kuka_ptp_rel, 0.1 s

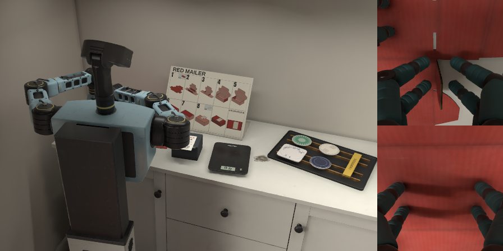R joints 82 -22 -97 36 89 -81 -31, 492 132 16, 0 0 -100, 2 100 0, 89, tips 18 -53 131, 19 52 131, -19 52 131, -19 -53 131. L joints 85 41 -90 74 87 -85 -59, 564 259 54, 0 1 -100, 2 100 1, 24, tips 18 20 130, 19 -20 131, -19 -20 131, -19 20 131. Torso joints 733. Base. Camera -1089 -471 1056, 85 14 -51, 17 -99 1

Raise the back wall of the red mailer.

R: GRIP(87.4)
L: GRIP(16.8)
L: SET_thumb({thumb_x 0.0, thumb_y -0.9, thumb_z 0.0})
L: SET_middle({middle_x 0.0, middle_y 1.7, middle_z 0.0})
L: SET_ring({ring_x 0.0, ring_y -1.7, ring_z 0.0})
